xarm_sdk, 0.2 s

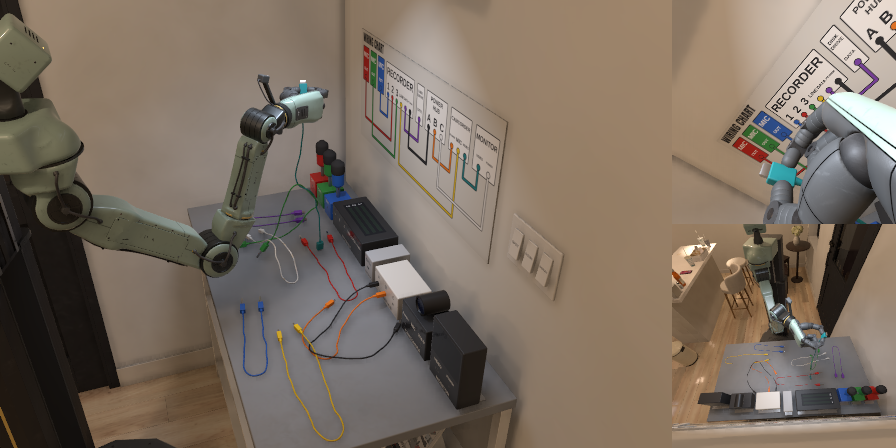R 586 482 1328, -8 100 -4, 99 7 -8, 6, tips 22 38 128, 24 73 131, 8 54 76, -13 51 67. Base. Camera 612 -1149 1894, 3 85 -52, 100 -4 -1
arm.set_servo_cartesian([585.9, 481.8, 1328.4, -115.1, -84.8, 29.4])
arm.set_gripper_position(48)
arm.move_thumb(22.3, 37.7, 128.3)
arm.move_index(24.2, 72.5, 130.7)
arm.move_middle(8.3, 54.1, 75.5)
arm.move_ring(-13.4, 51.1, 67.0)
base.move(0.0, 0.0, 0.0)

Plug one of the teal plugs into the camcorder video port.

arm.set_servo_cartesian([585.9, 481.4, 1330.4, -115.4, -84.8, 29.6])
arm.set_gripper_position(0)
arm.move_thumb(23.2, 47.4, 124.7)
arm.move_index(26.1, 61.6, 125.3)
arm.move_middle(8.3, 53.3, 76.0)
arm.move_ring(-13.4, 51.2, 66.9)
base.move(0.1, 0.0, 0.0)
